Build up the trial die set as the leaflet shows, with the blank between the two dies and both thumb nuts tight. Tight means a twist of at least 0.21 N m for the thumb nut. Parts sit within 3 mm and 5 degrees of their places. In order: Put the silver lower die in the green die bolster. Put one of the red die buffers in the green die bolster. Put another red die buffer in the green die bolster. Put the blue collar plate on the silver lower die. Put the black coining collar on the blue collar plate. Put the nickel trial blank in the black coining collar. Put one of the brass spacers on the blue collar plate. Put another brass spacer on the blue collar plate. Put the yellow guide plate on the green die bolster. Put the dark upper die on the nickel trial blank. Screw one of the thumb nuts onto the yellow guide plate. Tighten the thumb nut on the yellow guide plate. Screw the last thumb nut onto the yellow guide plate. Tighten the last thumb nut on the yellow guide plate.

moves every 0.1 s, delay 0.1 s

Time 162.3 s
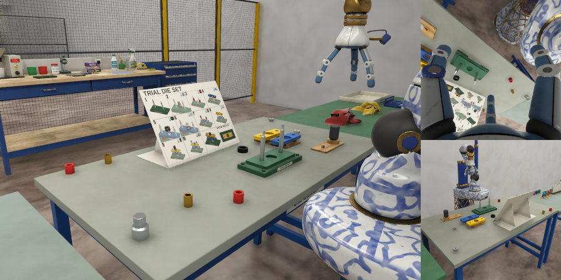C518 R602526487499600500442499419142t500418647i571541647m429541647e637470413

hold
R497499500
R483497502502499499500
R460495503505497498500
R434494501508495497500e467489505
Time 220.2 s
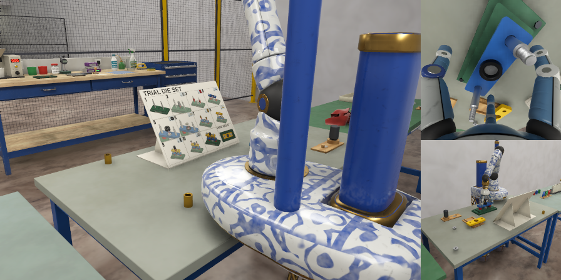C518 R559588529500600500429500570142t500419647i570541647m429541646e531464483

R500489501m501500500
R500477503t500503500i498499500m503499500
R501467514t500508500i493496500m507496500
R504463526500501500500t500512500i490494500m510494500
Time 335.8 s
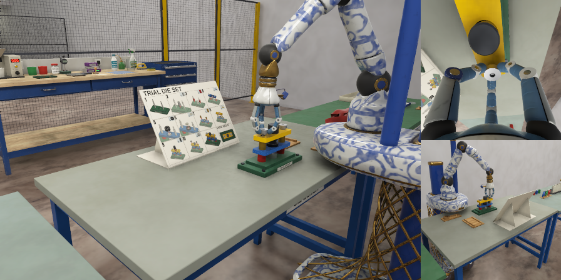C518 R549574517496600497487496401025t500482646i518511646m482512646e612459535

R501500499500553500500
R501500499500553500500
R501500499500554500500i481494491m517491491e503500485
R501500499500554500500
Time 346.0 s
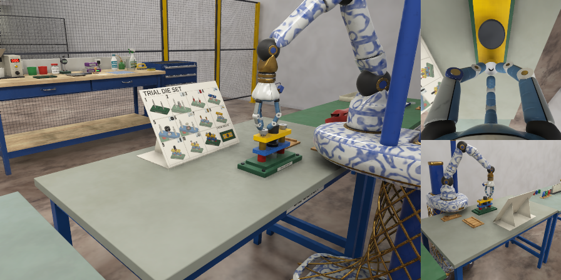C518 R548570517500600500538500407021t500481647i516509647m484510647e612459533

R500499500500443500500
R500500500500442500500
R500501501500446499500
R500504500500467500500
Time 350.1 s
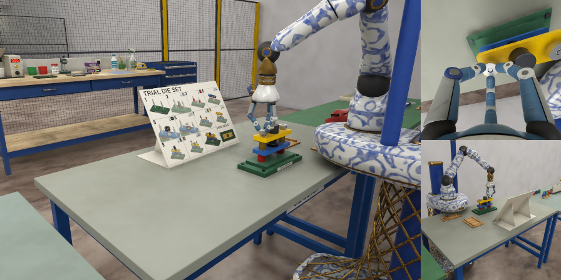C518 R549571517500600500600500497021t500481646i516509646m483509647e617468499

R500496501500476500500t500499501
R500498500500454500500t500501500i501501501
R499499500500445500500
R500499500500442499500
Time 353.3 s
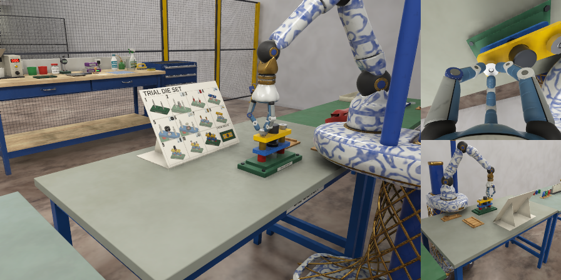C518 R548571517500600500598500482021t500481647i517508647m485509646e611460536

R500503501500557500500m498500501
R500503500500559500500t500501499i499502500e501501488
R500503500500559500500m497500501
R500503500500560500500i499503500m497499502
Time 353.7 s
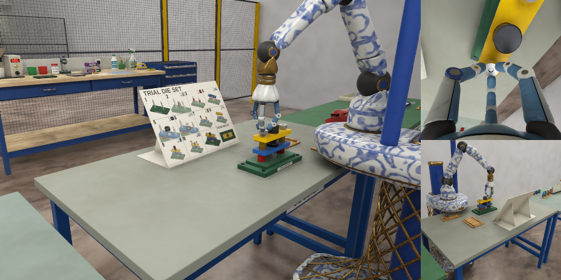C518 R548571517500600500543500410021t500481646i517508646m486509646e612459532

R500503500500560500500t500501500i498503500
R500503500501559500500m496500502
R500503501501559499500m496500502
R500504501500560499500t500501500e500502487
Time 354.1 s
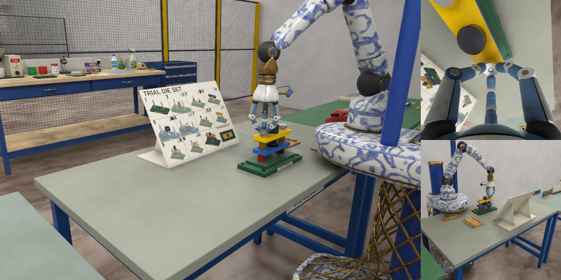C518 R548571517500600500467500406020t500481647i516509646m485509646e612459529

R500504500500559500500i499502501m495500503e501502486
R500504500500559500500e501502487
R501504501500559500500
R501504501500560499500i499502500
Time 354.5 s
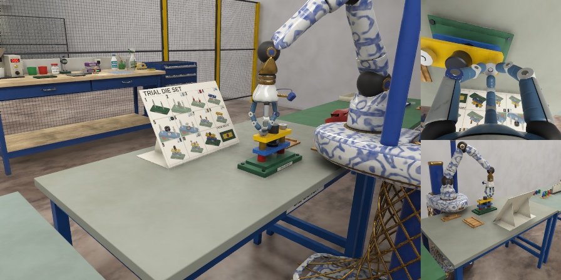C518 R548571517499600500403499476020t500482647i516510647m485509646e614460523

R501504500500559499500m494501502
R500504500500559500500i499501500
R501504501500559500500
R501504501500559499500e500504484
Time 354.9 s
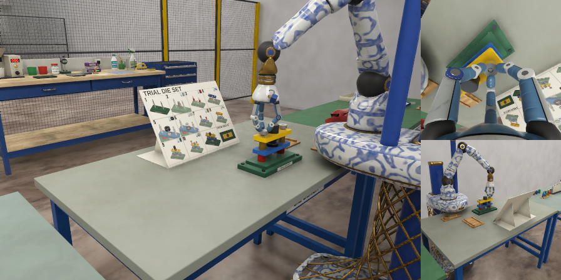C518 R548571516499600500414499551020t500482647i515510647m485509646e614460520

R501504501500559499500m494501503
R501503500501560500500m499500501
R501503501501560500500i499500501m503500499
R501503501500559500500m505499498
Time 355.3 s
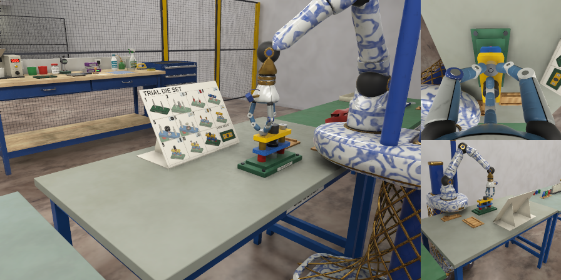C518 R548571517500600500497500600023t500482647i516510646m480510649e615462512

R501503500500559500500e501508480
R501503500501559500500
R501504500501559499500
R501504500500559500500i500501500
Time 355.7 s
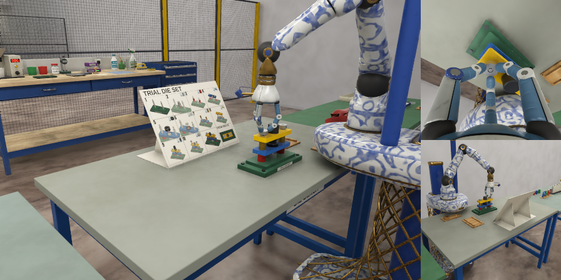C518 R548571517500600500575500566022t500482647i516509647m482510647e616465504

R501503500500560500500m503499499
R501503500500556500500t500500499
R501503500500535500500
Rt500499500m503499498e499506491
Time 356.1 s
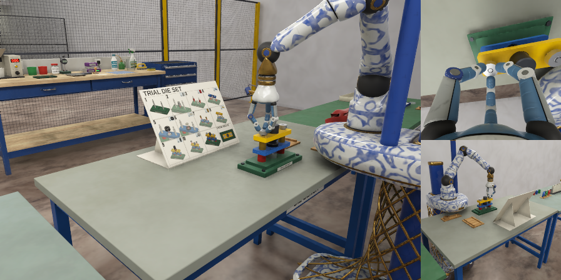C518 R548571517499600500600501502022t500482646i516509646m483510647e616468498

R500503500t500500501i499502501
hold
R500502500
R500499500m503499499
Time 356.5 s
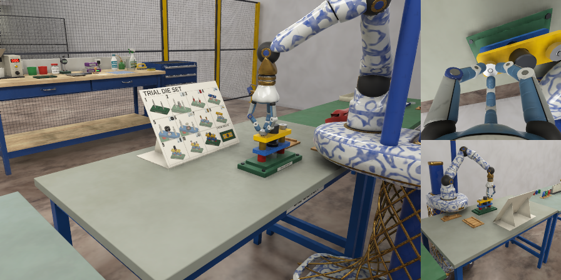C518 R548571517500600500600500498021t500482647i516509646m484510646e617470496

R501496500500497499500i500502501
R501496500500477499500
R500497500500454500500i500499500m499500501
R499499500499444500500
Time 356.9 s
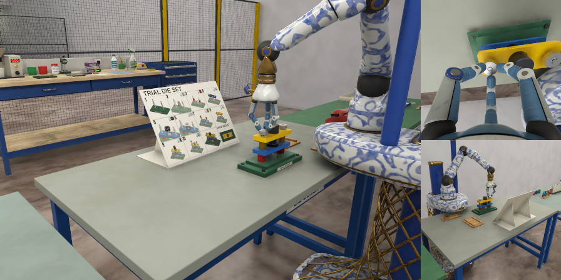C518 R549570517500600500597499523020t500481647i516511647m486509645e617468498

R500500500499442500500m498500501
R500499500499442500500
R500499500499442500500
R500499500500442500500e499495515
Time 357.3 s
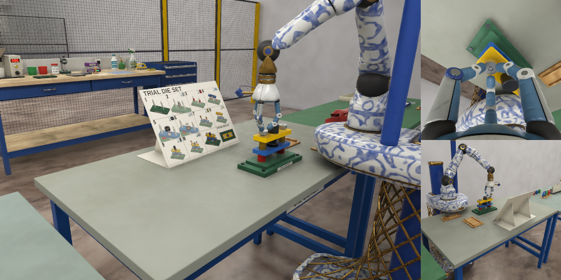C518 R549570517500600500544500590021t500481647i516510647m484509646e616464507

R500500500500443500500
R500500500499443500500
R500499500499442499500
R500499500500443499500
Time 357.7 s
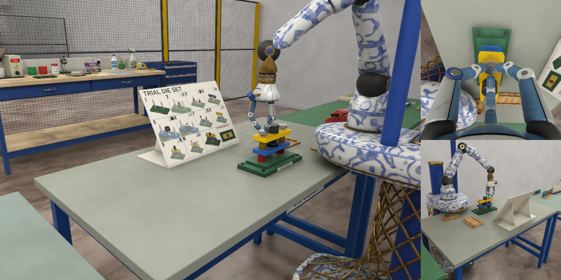C518 R549570517500600500459500591021t500481647i516510647m484509646e616461514

R500500500500442500500
R500500500499442500500e498498509
R500500501499442499500
R500500500500443499500
